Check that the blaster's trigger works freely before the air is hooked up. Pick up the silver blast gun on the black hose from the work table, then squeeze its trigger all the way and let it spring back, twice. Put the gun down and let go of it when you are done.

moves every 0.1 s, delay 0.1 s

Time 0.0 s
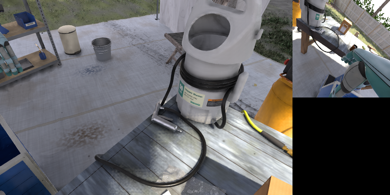C542 R365605421500600500573500432114t518487647i525624648m505625649r485625645l467623622e339540330

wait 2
Ri501500500r500488501l500497501
Ri502500500m502500500r500451492l502474508
Ri503500500r502431465l507437495
Rm502500500r503442437l509429461
Rr503474446l506456446
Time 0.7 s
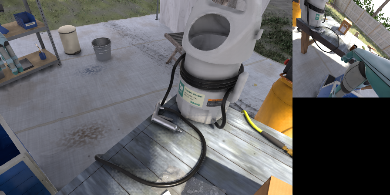C542 R364605421501600500573500432114t518487647i528624648m507625649r488548595l474547601e339540330

Rl501489459
Rl500501485
Ri500499500r500501498l501501494
R506500499500498500500t500503501i500494501m500496500l501501496
R515500497500494500500t500507501i500491501m500493500
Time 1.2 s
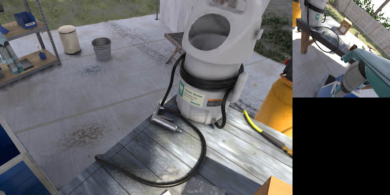C542 R365605421500600500574500433114t518489647i528619649m507622649r488548579l475546572e339540330

R529500495500489500500t500510501i500489500m500490500
R541500493500485500500t500511500i500490500m500490500
R553501492500482500500t500510500i500490500m500489500
R562502490500481499500t500510500i500490500m500489500
R567505489501480499500t500510500i500490500m500489500
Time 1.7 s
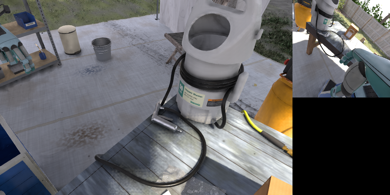C542 R384606418499600500587500451080t518506648i528602649m507605649r488548579l475547571e341539323

R568507488501480499500t500511500i500496500m500490500
R568509488501480499500t500503500i500496500m500495500
R568509487500480498500t500503500m500497500
R569509487501480498500t500502500i500498500m500498500
R570510486501481498500t500513499i500494500m500493499r500500497l500500498
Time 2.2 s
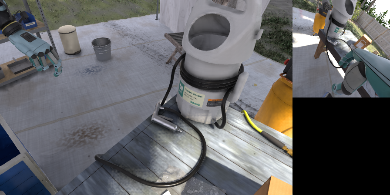C542 R412609413499600500597501477064t518514648i528596649m507597649r488548579l475547571e343538315

R569511486501481499500t500501500i500500499m501500500r500499500l501500500
R567512486501481498500t500498500i500501500r500500501l500500501
R566514486501480498500l500500501
R566516487501480498500m500501500
R567518487501480498500
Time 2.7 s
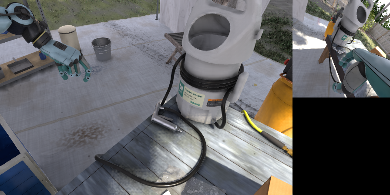C542 R440615407499600500600501505064t518515648i528596649m508597649r488548579l474547571e347538314

R567519486501481498500
R566521486501481498500
R566522486501481499500
R565524487501480499500
R565527487500480499500
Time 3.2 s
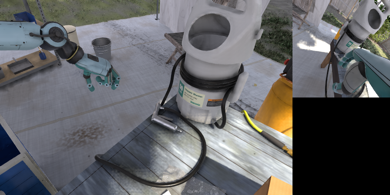C542 R467624402499600500594501533064t518515648i528596649m508597649r488548579l474547571e357540319

R565528488501481498500
R565529489501481498500
R566530490501481499500
R566531492501481499500
R564534494501481499500
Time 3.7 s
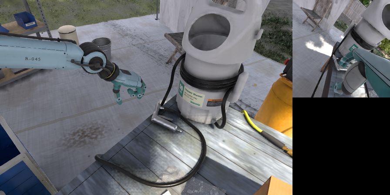C542 R490635398499600500583501555064t518515648i528596649m508597649r488548579l474547571e378546325

R560537496501480499500
R553539498501480499500
R545538501501480499500
R534534504501482499500
R523529506501486499500
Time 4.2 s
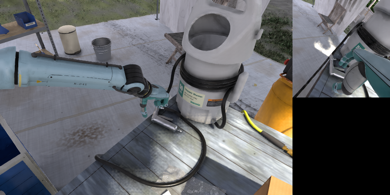C542 R512651397500600500563500578064t518515648i528596649m508597649r488548579l474547571e401558329

R513520506501490500500
R506511504
hold
hold
hold
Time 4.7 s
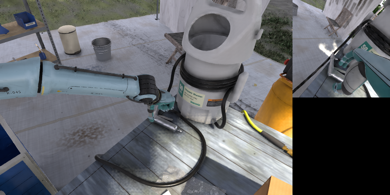C542 R515655398500600501558500582064t518515648i528596649m508597649r488548579l474547571e406563331

R504503504
R507507507
R510516510
R510522511500500499500
R508526509
R505525506
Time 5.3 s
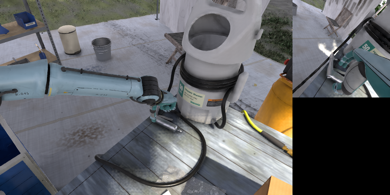C542 R518660402500600500558500582064t518515648i528596649m508597649r488548579l474547571e411567334

R502520503
R500516501
R500509500
hold
hold
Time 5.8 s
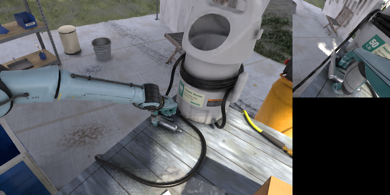C542 R519668403500600501558499582064t518515648i528596649m508597649r488548579l474547571e413569335

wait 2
R500501499
R501502499
R501503498
R501504499
R501504499
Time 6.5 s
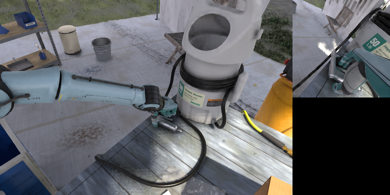C542 R519668402500600501558499582064t518515648i528596649m508597649r488548579l474547571e413569335

R501505500
R500504500
R500504500
R500504500
R500504500
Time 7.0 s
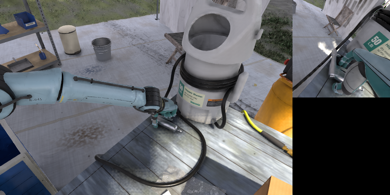C542 R519670402500600501558499582064t518515648i528596649m508597649r488548579l474547571e414570335

R499505500
R499500500
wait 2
R500500500
hold
Rt500501500
R500499500
R500498500
R500497500t500504500i500496500m500496500
Rt500505500i500495500m500495500
Rt500505500i500495500m500495500
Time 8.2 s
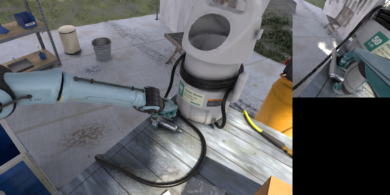C542 R519670402500600501558499582058t518518648i528593649m508594649r488548579l474547571e413570335

Rt500504500i500495500m500495500
Rt500504500i500495500m500495500
Rt500504500i500494500m500495500
Rt500504500i500494500m500495500
Rt500504500i500494500m499500500
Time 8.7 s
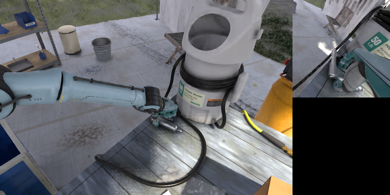C542 R519670402500600501558499582045t518523648i528586649m508588649r488548579l474547571e413570335

Rt499500500i500494500m500501500
Rt500502499i500498499m500497499
Rt500507499i500497499m500495499r500500498l501500498
Rt501512498i499495499m500493499r500500496l501500497
Rt501513498i499494499
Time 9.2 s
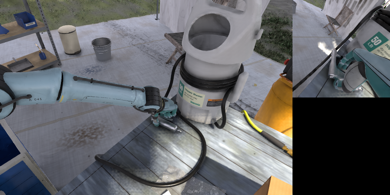C542 R519670402500600501558499582041t518525648i528582649m508586649r488548576l475547569e413570335

Rt501513498i499493499m500493499r500500496l501501497
Rm500493498r500500497l501501497
Rr500500497l501501497
Rr500501497l500500497
hold
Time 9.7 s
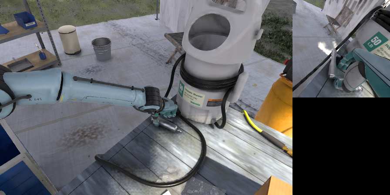C542 R519670402500600501558499582040t518525648i528582650m508585649r488548572l475548565e413570335

Rm499495498r500501497l500500497
hold
Rr500501497l500501498
hold
hold
R499495498499501503500m500495499r499502499l500501499
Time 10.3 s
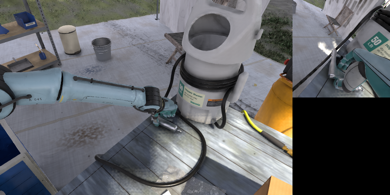C542 R519670402500600501558499582040t518525648i528582650m507585649r489549568l474549561e413570335

R498490496499501507500
R497482494498501510500
R497475493497501512500
R497471492497501514500
R497466491497502515500
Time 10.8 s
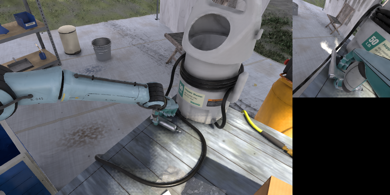C542 R518665400489599498558508581040t518526648i528582650m507586649r488551567l474550561e415570334

R498467491496502515500
R498470493496502515500
R498475494497501513500
R498481495498501510500
R499487497
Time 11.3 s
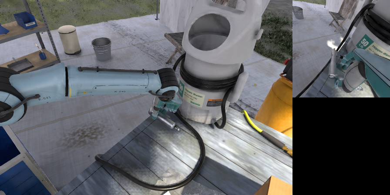C542 R516653397469595494557523579040t517526648i528582650m507586649r488551567l474550561e420574334

R500492499499500503500
hold
hold
hold
Rt503515497i499491498m500492498
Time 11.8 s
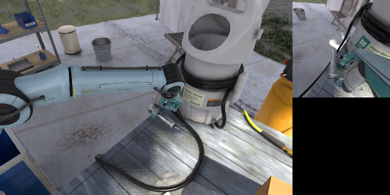C542 R515650397466594493556526579040t517526648i528582650m507586649r488551567l474550561e421575335

Rt504527493i498485496m500486495r500500501l501500501
Rt505536488i498481494m499482493
Ri498480493r500500499
Rt504534488i498477493m499483494r500500499
Rl500500499
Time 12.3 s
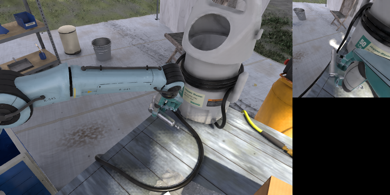C542 R515650397466594493556526579033t518530647i528582649m507581648r488551567l474550561e421575335

Rt504534488i497477493
Rm500484494
hold
hold
Rt504528491i498482495m499488496r500501499
Rt503521494i498486496m499491497
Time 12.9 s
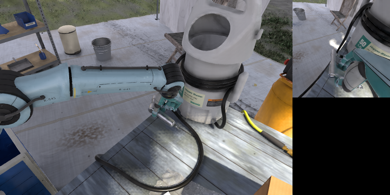C542 R515650397466594493556526579033t518530648i528581649m508581649r488551567l474550560e421575335

Rt503515496i498489497m499494498
Rt502512498i499490498m500495499
Rt502510498i499491498m500496499
Rt502510498i499492498m500496498
Rt502510498i499493498m500496498
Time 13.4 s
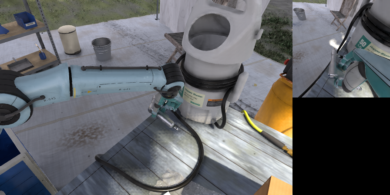C542 R515650397466594493556526579039t518526648i528581650m508584650r488552566l474550560e421575335

Rt502509499
Rt502509499i499494499r500499501l501500501
Rt502509499m500495499
Rt502509499m500496499r500499502l501499502
hold
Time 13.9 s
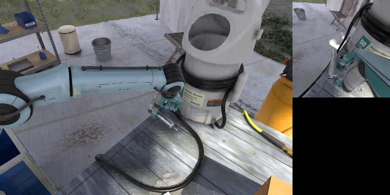C542 R515650397466594493556526579041t519525649i528582650m508585650r488550568l474549562e421575335

Rr500500502
Rt501508499i499495499l500500501
hold
Rr500499501l500500501
Ri500495499
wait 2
Rt502518496i499491498m499491497r500500501l501499501
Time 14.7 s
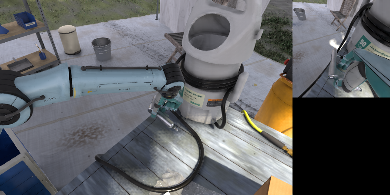C542 R515650397466594493556526579041t518524649i528582650m508585650r488549570l474549563e421575335

Rt503530492i498485496m499485495
Rt505541486i497479493m499480492r499501499l500500499
Rt504538487i497478493r499501497l500501498
Ri497476492m499483493
Rr500501497l500501498
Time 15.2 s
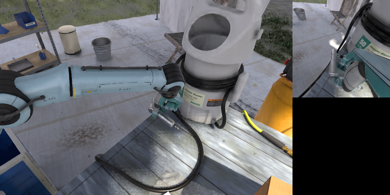C542 R515650397466594493556526579033t518530648i528581650m508581649r488550569l474549563e421575335

hold
hold
Rt504529491i498481495m500487496r500501499l500501499
Rt503522494i499485496m500491497
Rt502516496i499488497m500493498
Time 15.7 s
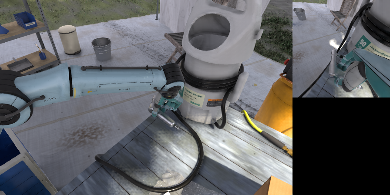C542 R515650397466594493556526579034t518530648i528581650m507581649r488552567l473550560e421575335

Rt502512497i499489497m500495498
Rt502510498i499491498m500496499
Rt502510498i499492498
Rt502510499m500495499
Rt502509498i499493498m500495498r500499500l501499501
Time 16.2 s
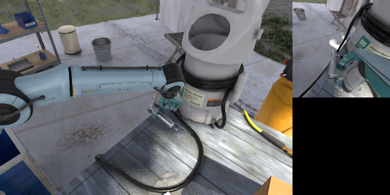C542 R515650397466594493556526579039t518525649i529581650m508584650r488552567l473550560e421575335

Rt502509499r500499501
Ri499494499m499496498r500499502l501499502
Rt501509499
Ri499495499r500499502l501499502
Rm500495499
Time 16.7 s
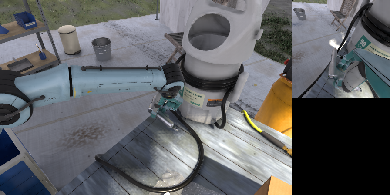C542 R515650397466594493556526579041t518524649i528581650m507585650r488550569l474548563e421575335

Rr500499502l501499502
hold
hold
R500503501501500498500t502510498m500494498
R500508502501500495500i499494499r500501499l500501499
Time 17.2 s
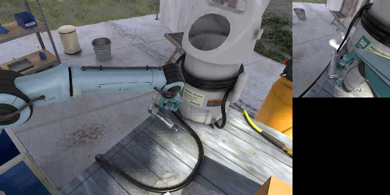C542 R515651397467594494556525579040t519525649i528581650m508585650r488549571l475548564e421575335

R500515504502500492500
R501519505502499490500
R502524506502499488500r500500499
R503526507503499488500
R503526507503499488500
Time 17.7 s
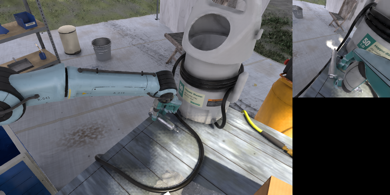C542 R517661399480598496558515580041t519524648i528582650m508585650r488550570l474549563e417572334

R502523506503499488500
R501520505503499488500
R500516504503499488500
R500513502502500489500t499511498
R499508501502500491500
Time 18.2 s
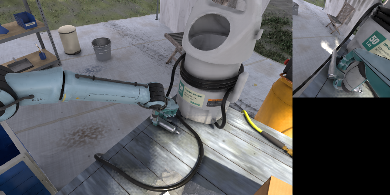C542 R518668401495600499558503581041t520524648i528581650m508584650r488550570l474549563e414570334

R499504500
hold
hold
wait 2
R500501500t499508499i500496499m500497499
Rt500502500i500499500m500499500
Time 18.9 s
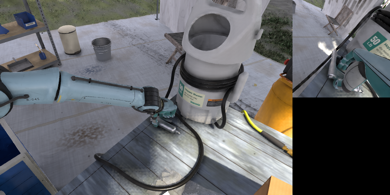C542 R518669401500600501558500581041t519524648i528581650m508584649r488550570l474549563e412569334

Rt500499500i500501500m500501500
hold
Ri500501500m500501500
R500501500t500499500i500501500m500501500
Rt500497500i500503500m500503500
Rt500493500i500508500m500506500r500500502l500499502
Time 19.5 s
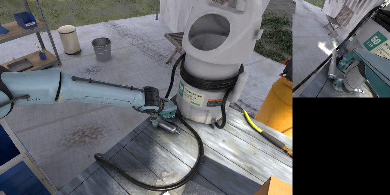C542 R518670401500600500558500581046t519521649i528584650m508587650r488550570l474549563e413569334

Rt499492499i500512499m500508499r500497504l500498505
Rt499496499i500509499r500498504
Rt499500500r500498504l501499505
Rt499502500i500501500l501500502
R500497500r500500502l501500502
